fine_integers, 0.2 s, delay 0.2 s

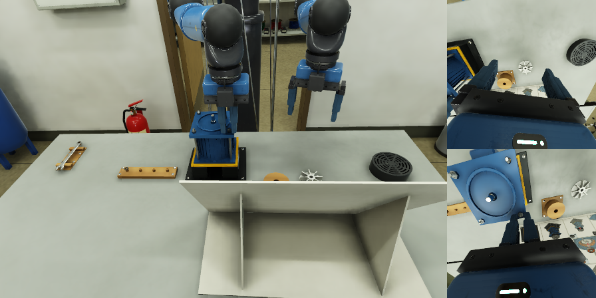R 520 -37 173, 0 0 -100, 4 100 0, 15. L 459 171 169, 0 0 -100, 34 94 0, 94. Camera 1042 -4 525, -78 -7 -63, -5 100 -6
52026,-3709,17306,-575,-31381,-40,1456,45949,17094,16913,-5383,-30948,13,9400

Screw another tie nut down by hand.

51950,-3508,17270,5785,-30842,-33,1456,45955,17111,16905,-5383,-30947,15,9400
